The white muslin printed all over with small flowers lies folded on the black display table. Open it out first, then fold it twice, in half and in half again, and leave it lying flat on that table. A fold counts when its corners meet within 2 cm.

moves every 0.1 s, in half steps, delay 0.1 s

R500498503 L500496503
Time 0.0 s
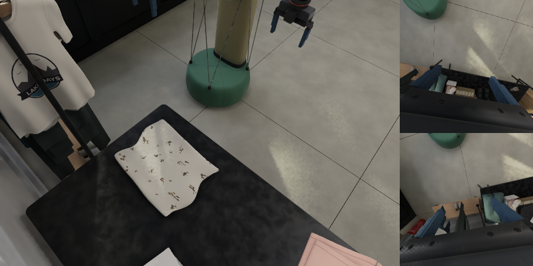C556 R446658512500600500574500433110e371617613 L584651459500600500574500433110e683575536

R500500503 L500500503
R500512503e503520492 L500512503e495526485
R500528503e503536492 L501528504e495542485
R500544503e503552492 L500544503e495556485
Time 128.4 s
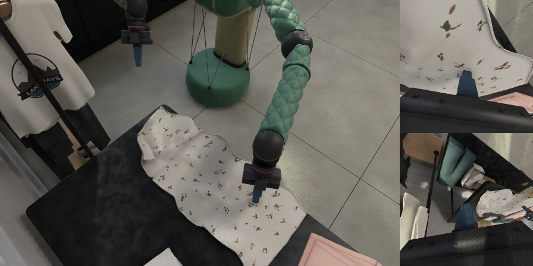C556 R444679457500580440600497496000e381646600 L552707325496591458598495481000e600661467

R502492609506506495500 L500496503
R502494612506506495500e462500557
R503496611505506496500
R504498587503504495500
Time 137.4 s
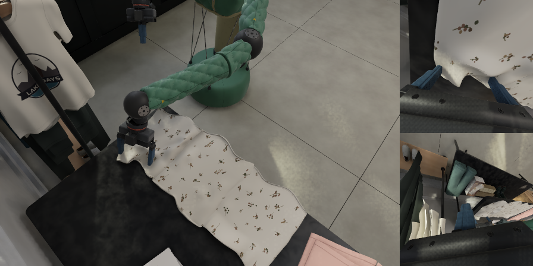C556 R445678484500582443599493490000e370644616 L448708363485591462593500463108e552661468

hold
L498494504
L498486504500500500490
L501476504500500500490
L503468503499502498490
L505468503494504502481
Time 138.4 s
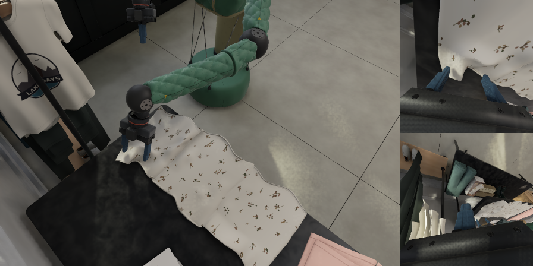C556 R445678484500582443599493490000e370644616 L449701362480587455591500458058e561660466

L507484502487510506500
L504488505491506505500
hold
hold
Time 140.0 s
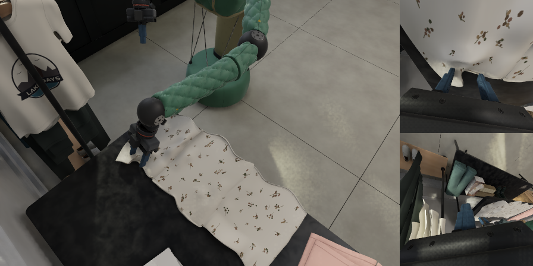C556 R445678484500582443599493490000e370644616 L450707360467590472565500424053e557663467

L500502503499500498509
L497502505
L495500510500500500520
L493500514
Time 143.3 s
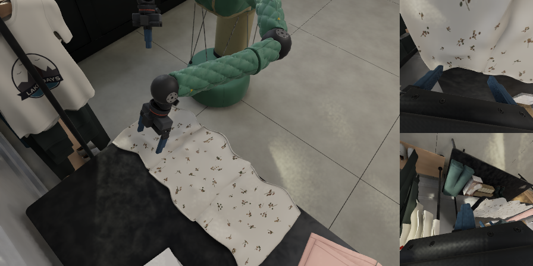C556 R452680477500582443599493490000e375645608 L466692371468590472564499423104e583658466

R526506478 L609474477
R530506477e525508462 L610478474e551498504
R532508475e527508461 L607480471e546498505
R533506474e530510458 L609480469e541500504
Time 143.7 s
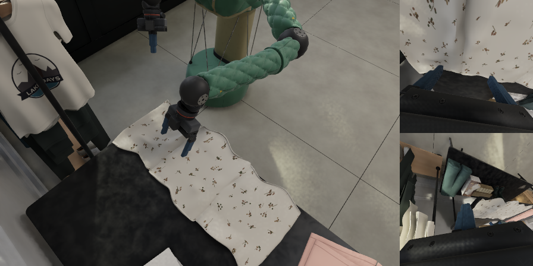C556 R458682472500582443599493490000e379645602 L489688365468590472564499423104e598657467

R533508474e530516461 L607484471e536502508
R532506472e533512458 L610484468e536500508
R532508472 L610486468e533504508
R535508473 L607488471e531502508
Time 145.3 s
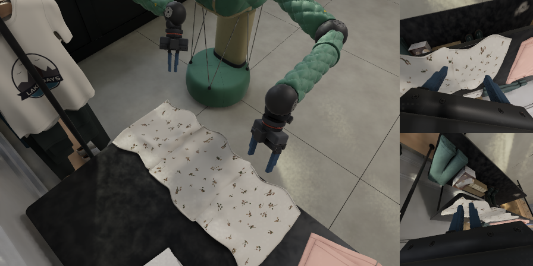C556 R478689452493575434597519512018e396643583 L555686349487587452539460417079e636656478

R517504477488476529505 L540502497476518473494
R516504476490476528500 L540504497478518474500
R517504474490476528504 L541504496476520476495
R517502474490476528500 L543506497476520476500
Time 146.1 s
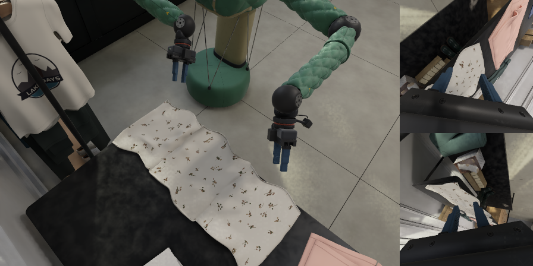C556 R485692441491560420573559536037e404638577 L572690346499568427497427432057e651657487

R516502473490476528504 L538506501476518476494
R516504473488476529500 L540506500475518474500
R515504474490476528505 L538508501478518474495
R516504476490476528500 L538506501476518476500
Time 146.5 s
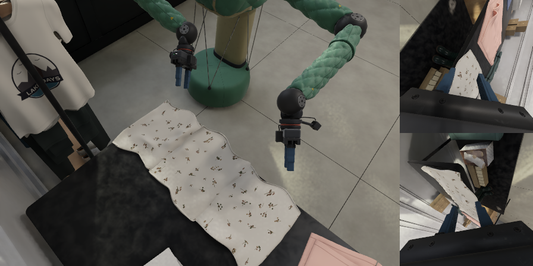C556 R488693435494552415553574541046e408636574 L580692346500556417475419446046e659658492

R516504476488476526500 L535504501478518477500
R512502487493484517500 L523504502484512485500
L507498502
hold
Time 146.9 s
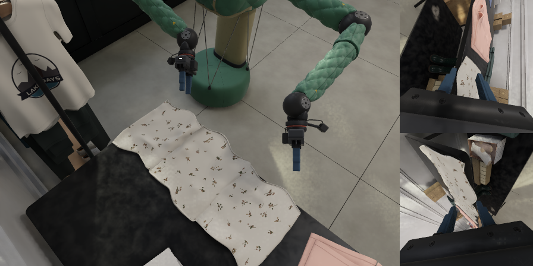C556 R491694431498547412538582543046e411635572 L585694346498546411461418458046e663658496

hold
R500496503
hold
R499504498 L498504501
R496516493e518520484 L495516497
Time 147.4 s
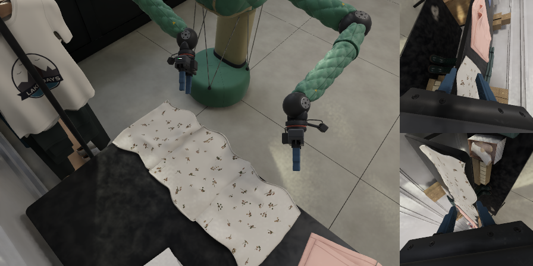C556 R491694431498547412538582543046e411636572 L585694346498546411462418458046e663658496

R494530487e518528484 L491530489502502499500
R490538479497500500500e521542479 L487538482503502500500
R486540475 L485540476
R481536472 L481538472
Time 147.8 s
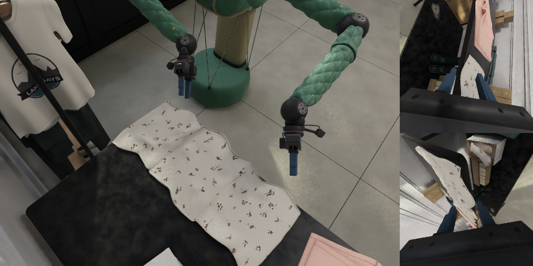C556 R489701427498547412538582542046e413641570 L583701343497547412461418457046e659660493

R478528469 L477530470
R476520466 L476522466e441512459
R475510468500500500497 L472510468500500500497e442510463
R475500474500500500497 L476496473
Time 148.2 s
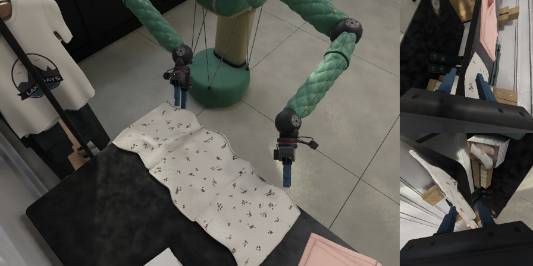C556 R484708419498546411538582542046e415646568 L578708335497547412461418457046e651662487

R483488483 L483490483
R490486495500500500493 L492482494500500500493
R498480501500502500484 L496478501500500500484
R501478504 L501478504
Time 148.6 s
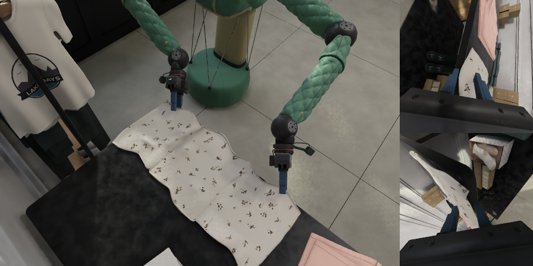C556 R482707416498547412538582543029e416645568 L576707332497548412462418457028e648662485

R498478501500500500492 L500480503500500500493
R494488500 L498488501
R492496497498500501493 L495494497500500500492
R493502495e519512486 L490500495
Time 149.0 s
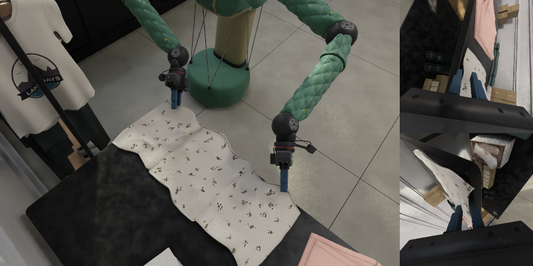C556 R481704416498547412539582542013e416643568 L575704332497548412462418457012e647662485

R496504495500500500487e521512484 L493502495497500500488
R497502500e518512487 L497502500
Re515514490 L503504503
R500502503
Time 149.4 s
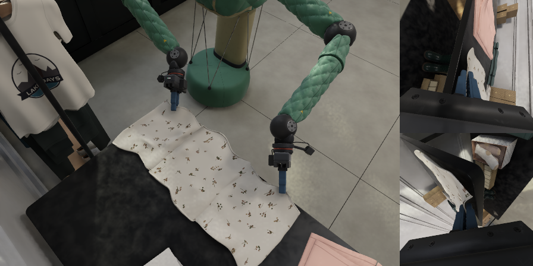C556 R480705415497546411538582542003e416644567 L574704330497546411462417458004e646662484

hold
hold
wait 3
R507502515 L509502516
R515502527 L518502532
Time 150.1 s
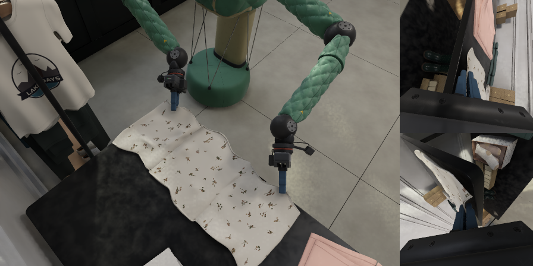C556 R480705415497546411538583542003e416644568 L574705330497546411462417459004e647662485

R524500540 L528502547
R528500550 L534500558
R531500558e493504504 L540500568
R534498563e493500504 L544500575
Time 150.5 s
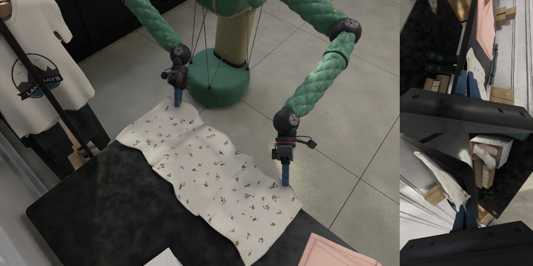C556 R485705423497546411538583542003e412644570 L580704340497546411462417459004e658661492

R534496566e491494508 L545498580504500499500
R534488566e489494509 L543488577
R532480565503500497500e492490507 L543482577502500499500
R527470559505500496500e494484505 L540470571503500497500
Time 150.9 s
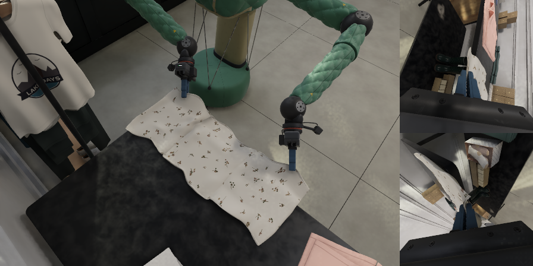C556 R492704435497547412539582542003e408641573 L588704355497547412462418457004e671657503

R516458539511500491500e500468506 L526452549509500492500
R507446518517500486500e504458505 L511430522515500487500
R492440494521500482500e510452502 L489424494521500482500
R479442479524500479500e513456499 L476426476523500478500
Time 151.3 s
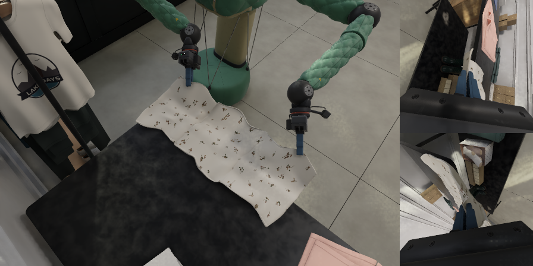C556 R494695442501554416544575549003e407632576 L593694363501554416457424452004e673655505

R469448471523500478500e514464498 L463436466523500478500
R466448466523498478500 L460438460523500478500
R464452465521498479500 L457444460524500479500
R462458462520500480500 L456448456523498480500
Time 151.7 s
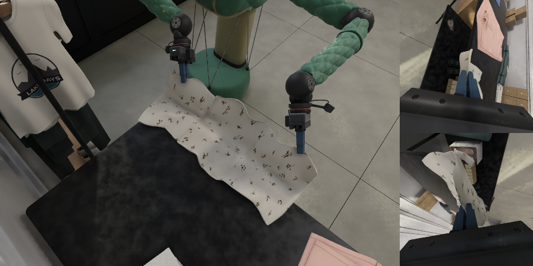C556 R488685435510566426554559560003e408625577 L586682355509566426446441440004e659656493

R460464460518500481500 L452456451520498480500
R458472457517500486500 L449464447515500484500
R459480459511500491500e523536478 L449474447509500489500e389488440
R464486462506500495500e530538471 L452484451505500493500
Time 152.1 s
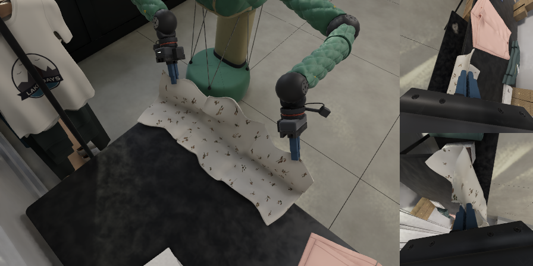C556 R480679426518573435560544567003e410629574 L576674344517574435440456433004e639654480

R467488468e527536476 L460488460
R472496474 L467494468
R484494485 L483494483
R495496497 L493496495
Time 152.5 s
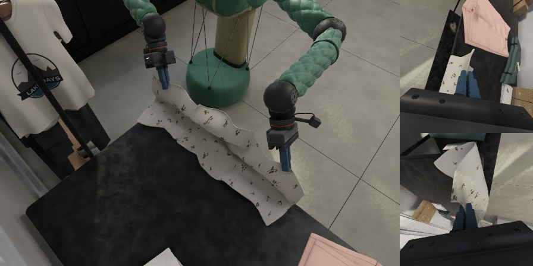C556 R473678419520574436560542567003e413633572 L568674335519575436439458433004e628653475

hold
L501494504
hold
R500498503
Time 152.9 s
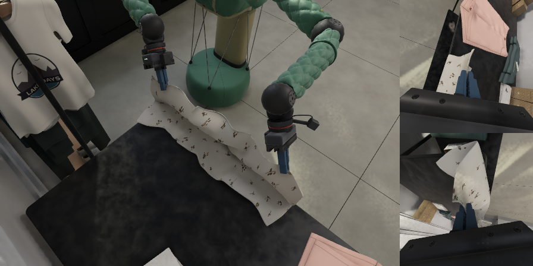C556 R473678418519574436560543567003e413633572 L568673335519575436439458433004e628653475

hold
L500496503
hold
hold
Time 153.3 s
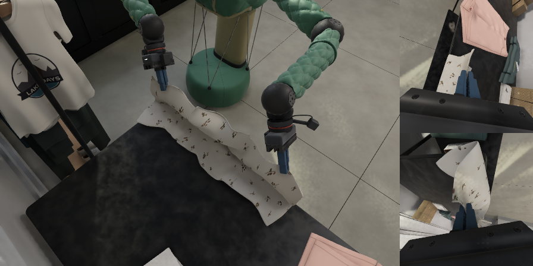C556 R473678418519574436560543567003e413633572 L568674335519575436439458433004e627653475

hold
hold
hold
hold
R489500494 L487500491
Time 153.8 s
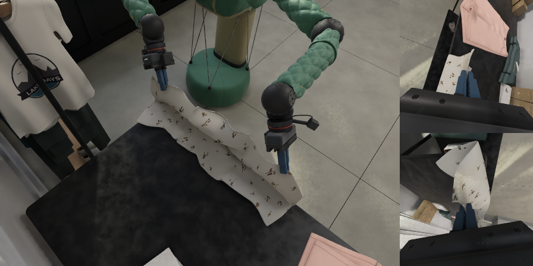C556 R473678418519574436560543567003e413633571 L568674335519575436439458433004e628653475

R479504481500498500500 L473506475502502499500
R471512470499494498500 L460514463
R469518464499492498500 L457520460499504498500e414504474
R469524464500492500500 L454528463499506498500e412508475
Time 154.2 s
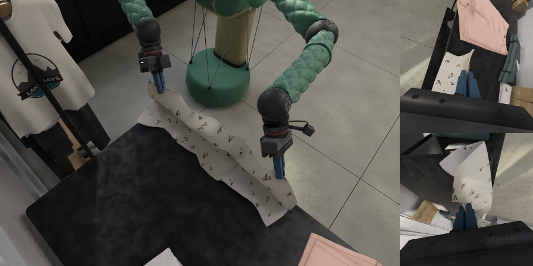C556 R469680413521574436559543569003e415639569 L562676329518575437438459433004e617653471

R474528467500492500500 L457532466498506501500e414514477
R477532467500492500500 L458540470500506500500e414520480
R479538470500490500500 L462546475499506498500e419522486
R485544473500490500500 L465552480499508498500
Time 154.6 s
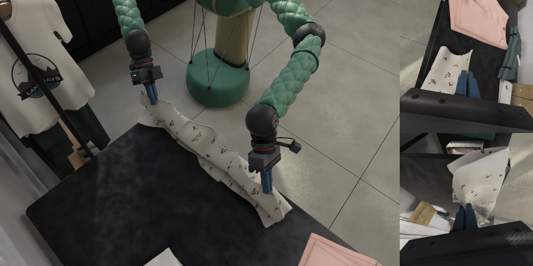C556 R463687405525574438554542572003e422648564 L554685321516575436436458436004e605655468

R487542479500490500500 L471552488500508500500
R494536487498492501500 L482546497500506500500
R499528496498492501500 L490534504500504500500
R500512500 L494516505
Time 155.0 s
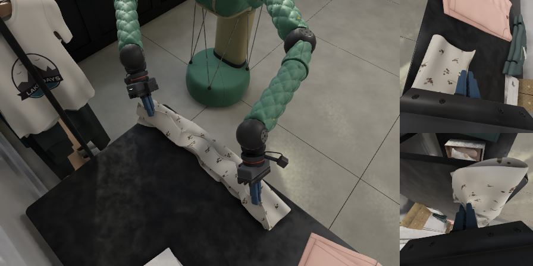C556 R461696400529574439550542576003e427655561 L549696318513575435433458438004e602659468

R500502503 L497504505500502500500
L498496504
hold
hold
hold
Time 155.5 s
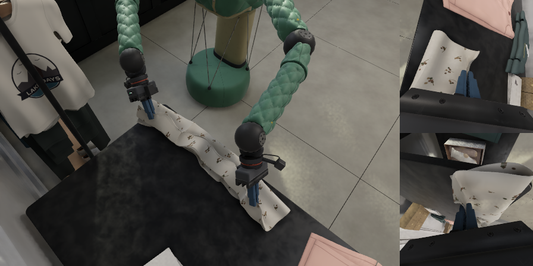C556 R461698400530574440549543576003e428656560 L548698318513575435433458439004e601660468

R503476513505502496500e526494488 L509472508503498495500
R505456524509508495500 L519450513508496491500
R506440532512510492500 L526434517511496488500
R512442535515510490500 L530436522514494485500
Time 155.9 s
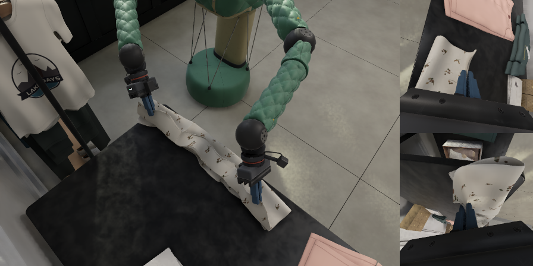C556 R462692403529576442553537576003e425650562 L551691320518577438432464436004e601656467

R516444537519510486500 L536434527517494483500
R520444538524510482500 L539434530520492480500
R525448542527510479500 L544438536523492478500
R528450545527508476500 L543440540524492476500
